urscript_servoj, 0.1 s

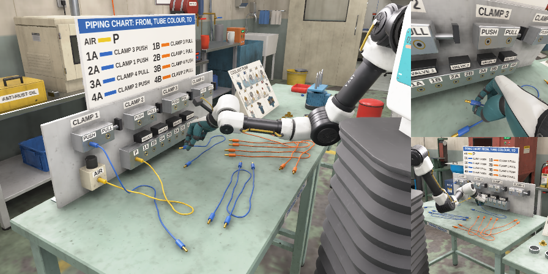R joints 14 19 83 -9 -59 84, 552 -426 53, 46 19 -87, 35 -94 -1, 1, tips 15 35 125, 16 57 126, 6 45 63, -10 43 56, -22 42 51. Torso joints 389. Base. Camera 486 638 528, 0 -92 -38, -100 0 1
servoj([0.2435, 0.3332, 1.4510, -0.1500, -1.0287, 1.4590])
rq_move(252)
set_thumb([0.015, 0.035, 0.125])
set_index([0.016, 0.057, 0.126])
set_middle([0.006, 0.045, 0.063])
set_ring([-0.010, 0.043, 0.056])
set_little([-0.022, 0.042, 0.051])
set_torso([0.389])
set_base([0.000, 0.000, 0.0000])

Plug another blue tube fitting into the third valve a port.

servoj([0.2732, 0.3001, 1.4116, -0.2699, -1.0904, 1.6032])
rq_move(255)
set_thumb([0.016, 0.048, 0.120])
set_index([0.018, 0.045, 0.122])
set_ring([-0.010, 0.043, 0.055])
set_little([-0.021, 0.042, 0.051])
set_base([0.000, 0.000, -0.0001])
